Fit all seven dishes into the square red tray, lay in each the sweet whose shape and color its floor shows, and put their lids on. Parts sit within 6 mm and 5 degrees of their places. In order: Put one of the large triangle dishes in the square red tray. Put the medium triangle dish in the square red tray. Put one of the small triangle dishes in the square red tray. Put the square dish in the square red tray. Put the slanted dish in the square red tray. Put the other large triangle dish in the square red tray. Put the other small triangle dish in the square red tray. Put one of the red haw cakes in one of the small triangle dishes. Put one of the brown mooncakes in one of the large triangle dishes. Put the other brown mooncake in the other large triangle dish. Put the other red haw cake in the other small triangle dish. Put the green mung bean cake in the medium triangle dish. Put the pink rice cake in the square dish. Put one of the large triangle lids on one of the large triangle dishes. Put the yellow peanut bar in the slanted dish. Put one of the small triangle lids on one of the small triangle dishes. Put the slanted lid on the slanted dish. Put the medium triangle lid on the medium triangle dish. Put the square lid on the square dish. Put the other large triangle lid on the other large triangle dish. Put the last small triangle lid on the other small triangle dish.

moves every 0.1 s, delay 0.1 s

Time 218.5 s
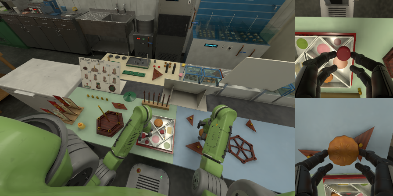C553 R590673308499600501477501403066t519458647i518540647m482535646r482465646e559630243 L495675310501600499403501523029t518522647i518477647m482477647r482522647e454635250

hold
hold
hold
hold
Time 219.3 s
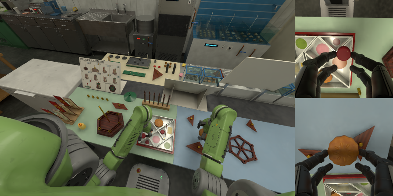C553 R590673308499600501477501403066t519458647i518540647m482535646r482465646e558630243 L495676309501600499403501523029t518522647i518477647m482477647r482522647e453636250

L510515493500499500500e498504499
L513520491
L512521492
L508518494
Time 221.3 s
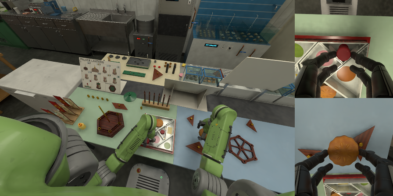C553 R590673308499600501477501403066t519458647i518540647m482535646r482465646e558630243 L501690306501600499403501523030t518522647i518476647m482477647r482523647e452641250

Lt500503500i500497500m500497500r500503500
Lt500504500m500498500
Lt500502500i500499500
hold
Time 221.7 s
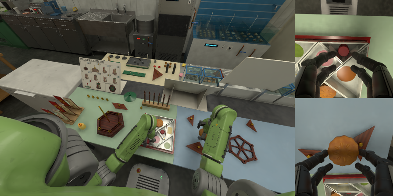C553 R590673308499600501477501403066t519458647i518540647m482535646r482465646e558630243 L501690306501600499403501523035t518526647i518475646m482474647r482525647e452641250

hold
hold
Li500501499
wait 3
R494499499 L500496499e500504501
R487499500 L500492499
R478498502 L500486499
R469497504 L499481499
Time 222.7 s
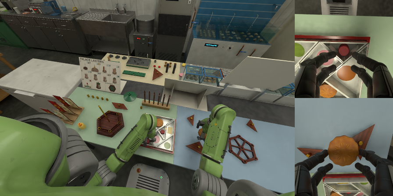C553 R586672308499600501477501403066t519458647i518540647m482535646r482465646e557629242 L501687306501600499403501523035t518526647i518475646m482474647r482525647e452641250

R461498505 L495477501
R457499505 L491476504
R456499506 L486479508
R455499506 L481484510
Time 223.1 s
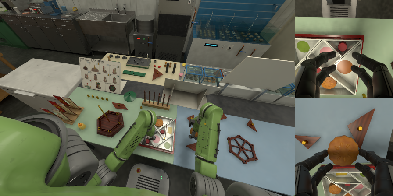C553 R570672311500600501477501403066t519458647i518540647m482535646r482465646e554630240 L499678307501600499403501523035t518526647i518475646m482474647r482525647e453637251

R455498506 L478489512
R455498506 L477492513
R455498507 L476492513
R455499507 L476493513
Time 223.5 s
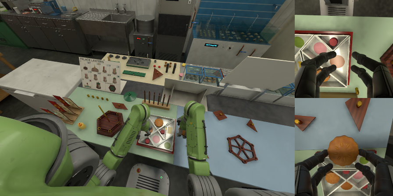C553 R552672314500600501477501403066t519458647i518540647m482535646r482465646e552631242 L489673313502600499403502523035t518526647i518475646m482474647r482525647e454634250

R456499507 L477492513
R457500507 L477492513
R457503507 L477492513
R457505507 L477491513
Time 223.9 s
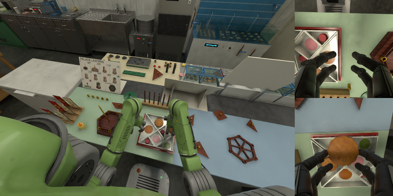C553 R533672317500600501477501403066t519458647i518540647m482535646r482465646e549632247 L480670319502600499403502523035t518526647i518475646m482474647r482525647e455631251

R458507508 L477491513
R458508508 L477492513
R458509508 L478492513
R459509508 L479492513
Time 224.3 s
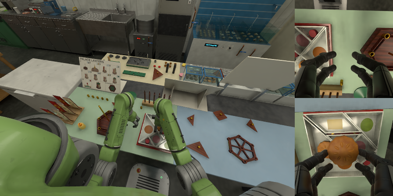C553 R515675321500600501477501403066t519458647i518540647m482535646r482465646e543634254 L470667324502600499403502523035t518526647i518475646m482474647r482525647e456628254

R463508508 L483493510
R469507506 L491496505
R481504503
hold
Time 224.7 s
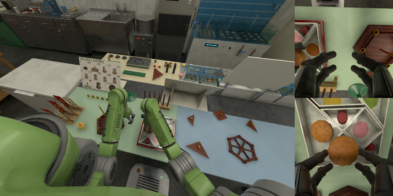C553 R501679324500600501477501403066t519458647i518540647m482535646r482465646e537634259 L464665328501600499403502523035t518526647i518475646m482474647r482525647e457627256

hold
hold
hold
hold
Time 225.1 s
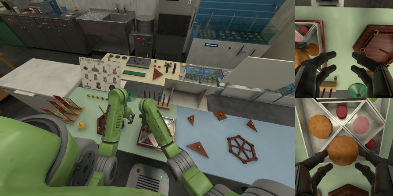C553 R500679324499600501477501403066t519458647i518540647m482535646r482465646e537634259 L464665328501600499403501523035t518526647i518475646m482474647r482525647e457627257

R502499500 L501499499
R503500500
hold
hold
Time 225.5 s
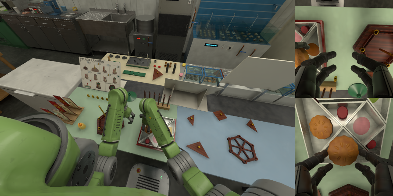C553 R501679324499600501477501403066t519458647i518540647m482535646r482465646e538634259 L465665328501600499403501523035t518526647i518475646m482474647r482525647e457627256

hold
R498501499500499500500
R495504499
R493508499
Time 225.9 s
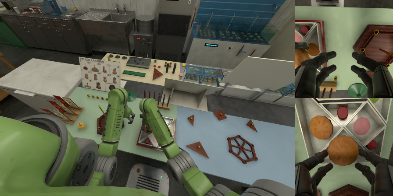C553 R500680324499600501478501403066t519458647i518540647m482535646r482465646e537634259 L465665328501600499403501523035t518526647i518475646m482474647r482525647e457627256

R493511499
R495513499
R498512498501499501500
R500510498
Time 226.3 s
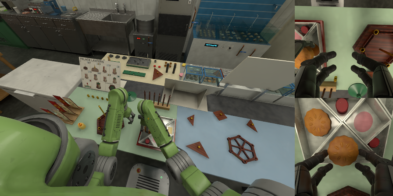C553 R498685324499600501478501402066t519458647i518540647m482535646r482465646e537636259 L465665328501600499403501523035t518526647i518475646m482474647r482525647e457627256

R501506498
hold
R500500499
hold
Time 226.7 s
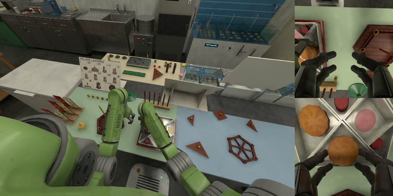C553 R497687324498600502479501402066t519458647i518540647m482535646r482465646e537636259 L465665328501600499403501523035t518526647i518475646m482474647r482525647e457627256

hold
R501503499
R502508499500501500500
R502510499
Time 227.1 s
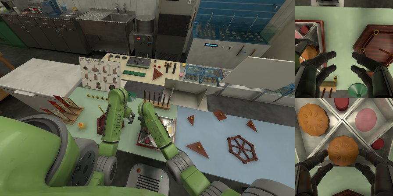C553 R498689324499600502478501402066t519458647i518540647m482535646r482465646e537637259 L465665328501600499403501523035t518526647i518475646m482474647r482525647e457627256

R501509499
R501505499
R501502499
hold
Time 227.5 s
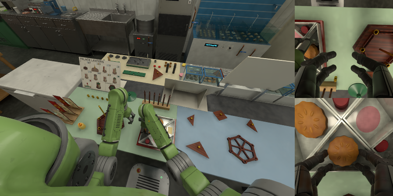C553 R498692324499600502478501403066t519458647i518540647m482535646r482465646e537638258 L465665328501600499403501523035t518526647i518475646m482474647r482525647e457627256

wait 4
R500499498
hold
hold
hold
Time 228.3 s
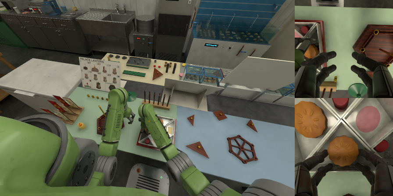C553 R498692324499600502478501402066t519458647i518540647m482535646r482465646e537638258 L465665328501600499403501523035t518526647i518475646m482474647r482525647e457627256

R501499499t500501500i500498500
Rt500501500i500499500
Rt500499500i500501500m500501500r500499500
Rt500498500i500502500m500502500r500498500
Rt500496500i500504500m500506500r500494500
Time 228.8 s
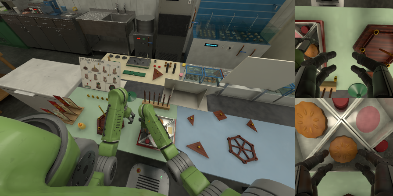C553 R498692324498600502478501403067t519457647i518541647m482535646r482464646e537638258 L465665328501600499403501523035t518526647i518475646m482474647r482525647e457627256

Rt500498500m500508500r500492500
hold
Rm500505500
Rt500501500
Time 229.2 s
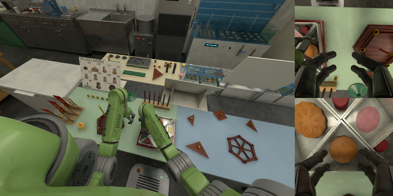C553 R498692324499600502478501402073t519455647i518544647m482543646r482457646e537638258 L465665328501600499403501523035t518526647i518475646m482474647r482525647e457627256

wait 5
R500495499 Lt500505499i500495500m500495500r500505500
R500490499 Lt500511499i500489500m500490500r500511500
R500483499 Lt500515500i500484500m500485500r500516500
R501477498 Lt500517500i500482500m500482500r500518500
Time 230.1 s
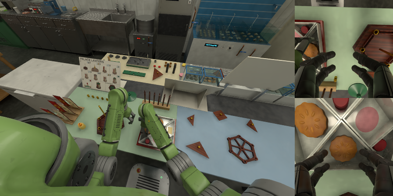C553 R498689324499600502478501403072t519456647i518544647m482544646r482456646e537637258 L465665328501600499403501523048t518533646i518468646m482468647r482532647e457627256

R506472498 Lt500513500i500486500r500514500
R512471496500501500500
R516477495500505500500
R519486495499509499500
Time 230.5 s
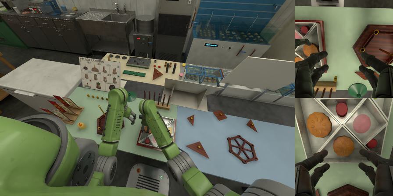C553 R501678323498600502477502403072t519456647i518544647m482544646r482456646e539634257 L465665328501600499403501523079t518548647i518453646m482453647r482547647e457627256

R517493496499514499500
R514496496500517500500
R515496495500518500500 Lm500499500
R520496494499518499500
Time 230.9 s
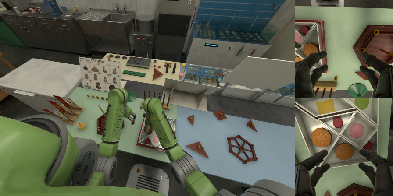C553 R507675322499600502457502410072t519456647i518544647m482544646r482456646e541635255 L465665328501600499403501523080t518548646i518452646m482453647r482548647e457627257

R523495493499519500500
R525495491500519500500
R526495492500518500500
R526495493500518499500
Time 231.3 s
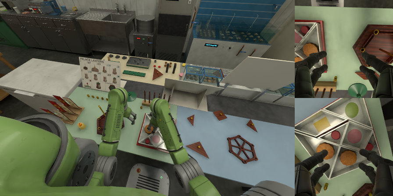C553 R517673320499600502434501425072t519456647i518544647m482544646r482456646e545635251 L465665328501600499403501523080t518548646i518452646m482452647r482548647e457627256

R525495493500518499500
R525494492500519500500
R525495492499519500500
R525495492499518500500
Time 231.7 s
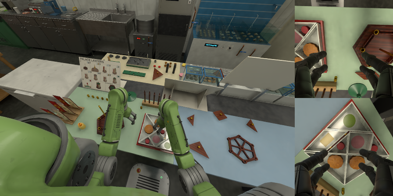C553 R527671318499600503416501445072t519456647i518544647m482544646r482456646e549635247 L465665328501600499403501523080t518548646i518452646m482452647r482548647e457627257

R525495492500518499500
R526495492500518499500
R526495492499519500500
R525495493499519500500
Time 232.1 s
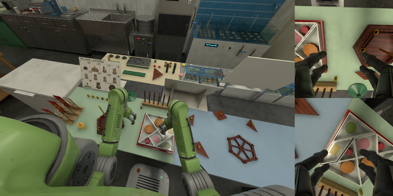C553 R538669316500600502405501469072t519456647i518544647m482544646r482456646e551635243 L465665328501600499403501523080t518548646i518452646m482452647r482548647e457627257

R525495493500518499500
R525495492500518499500
R526494492500518499500
R525495492500518500500 L503500499
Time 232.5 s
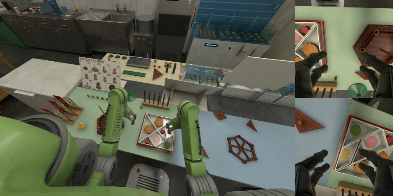C553 R549667313501600502400501496072t519456647i518544647m482544646r482456646e552633240 L465665328501600499403501523080t518548646i518452646m482452647r482548647e457627257

R522496493500517500500 L515501497
R519496494500514499500 L528502496
R515497496500510499500 L536503496
R510498497500507500500 L535503497500501499500
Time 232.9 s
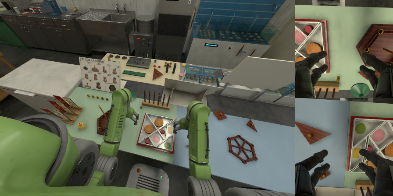C553 R558665312501600502402501519072t519456647i518544647m482544646r482456646e553632238 L472666328501600499403501523080t518548646i518452646m482452647r482548647e457628258

L522502497
hold
hold
hold
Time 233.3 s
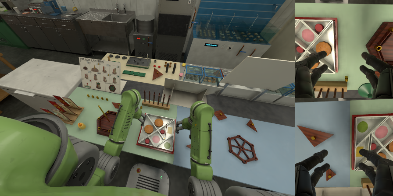C553 R560665311501600502403501523072t519456647i518544647m482544646r482456646e553632238 L480666327501600499403501523080t518548646i518452646m482452647r482548647e458629259

L499500499500500500500
hold
hold
hold
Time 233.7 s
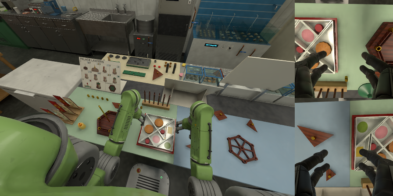C553 R560665311501600502403501523072t519456647i518544647m482544646r482456646e553632238 L480667327501600499403501523080t518548646i518452646m482452647r482548647e458629259

L500499499
B500497500
B499494500
B499491500
B499489500
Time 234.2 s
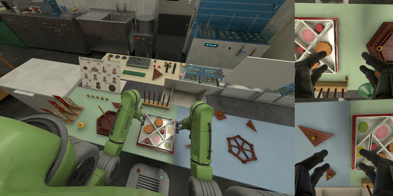C553 R560665311501600501403501523072t519456647i518544647m482544646r482456646e554632237 L480667327502600499403502523080t518548646i518452646m482452647r482548647e459629258

R501500498 B499485500
B498482500
B498479500
B497476500
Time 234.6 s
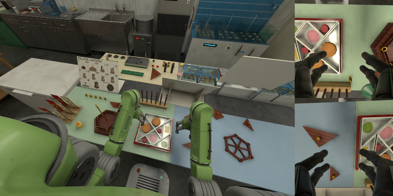C553 R560665311501600501403501523072t519456647i518544647m482544646r482456646e555632237 L480667327501600499403502523080t518548646i518452646m482452647r482548647e459629258

B497474500
B497471500
B497468500
B496465501
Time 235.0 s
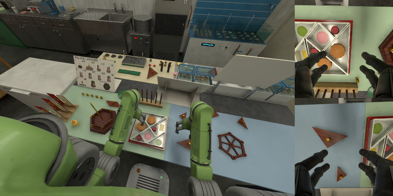C553 R560665311501600502403501523072t519456647i518544647m482544646r482456646e553632238 L480666327501600499403502523080t518548646i518452646m482452647r482548647e458629259

B496463501
B496460500
B496457500
B495455500
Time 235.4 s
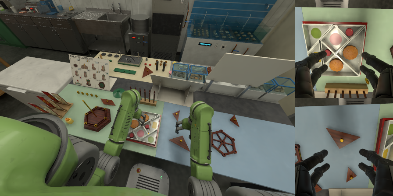C553 R560665311501600502403501523072t519456647i518544647m482544646r482456646e556632237 L480667327501600499403502523080t518548646i518452646m482452647r482548647e461629258

B495453500
B495450500
B494448501
B494446501
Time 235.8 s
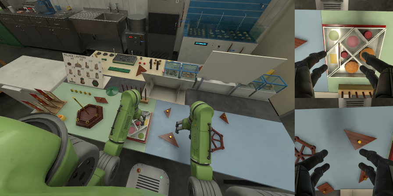C553 R560665311501600502403501523072t519456647i518544647m482544646r482456646e556632237 L480667327501600499403502523080t518548646i518452646m482452647r482548647e461629258

B494444500
B494442500
B494441500
B494439500
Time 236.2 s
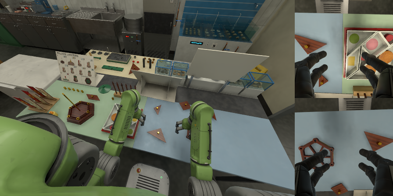C553 R560665311501600502403501523072t519456647i518544647m482544646r482456646e556632237 L480667327501600499403502523080t518548646i518452646m482452647r482548647e461629258

B494437500
B493435501
B493434501
B493433500
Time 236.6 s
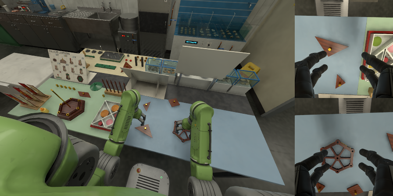C553 R560665311501600501403501523072t519456647i518544647m482544646r482456646e557632236 L480667327501600499403502523080t518548646i518452646m482452647r482548647e461629258

B493431500
B492430500
B492430501
B493429501
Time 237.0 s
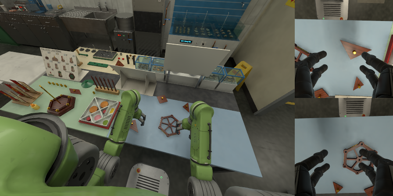C553 R560665311501600502403501523072t519456647i518544647m482544646r482456646e557632237 L480667327501600499403501523080t518548646i518452646m482452647r482548647e461629258

B493429501
B492428500
B492427500
B492427500
